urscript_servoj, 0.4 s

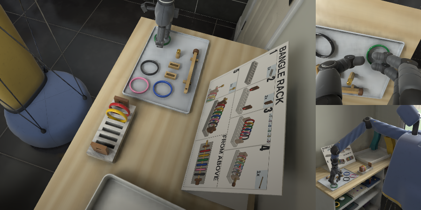R joints 102 -3 -121 91 -58 11 83, 706 190 30, 0 0 -100, -17 99 0, 15, tips 0 -20 158, 15 18 160, -15 18 159. Torso joints 703. Base. Camera 900 -469 678, -13 48 -86, 93 36 6
servoj([1.7760, -0.0500, -2.1169, 1.5804, -1.0173, 0.1936, 1.4565])
rq_move(229)
set_thumb([0.000, -0.020, 0.158])
set_index([0.015, 0.018, 0.160])
set_middle([-0.015, 0.018, 0.159])
set_torso([0.703])
set_base([0.000, 0.000, 0.0000])

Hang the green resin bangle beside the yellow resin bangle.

servoj([1.7715, -0.0488, -2.1181, 1.5816, -1.0146, 0.1863, 1.4571])
rq_move(228)
set_thumb([0.000, -0.020, 0.159])
set_index([0.015, 0.019, 0.160])
set_middle([-0.015, 0.019, 0.160])
set_base([0.000, 0.000, -0.0001])
